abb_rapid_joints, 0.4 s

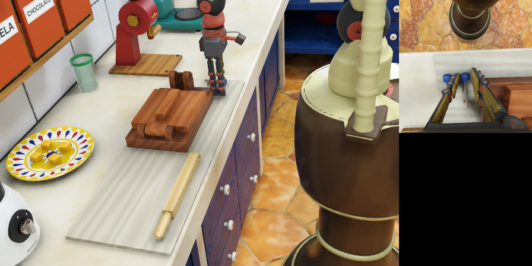R joints -3 1 39 111 0 29 -9, 453 24 37, 0 0 -100, -21 98 0, 32. Torso joints 255. Camera -206 1177 800, 45 -68 -58, -87 -48 -11
MoveAbsJ [-3.2,1.2,38.6,110.6,-0.1,29.5,-8.9], vmax, fine, tool0;
g_MoveTo 32.2;
Set_torso [255.0];

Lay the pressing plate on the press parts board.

MoveAbsJ [-3.4,-1.6,36.3,111.5,-0.1,33.7,-8.7], vmax, fine, tool0;
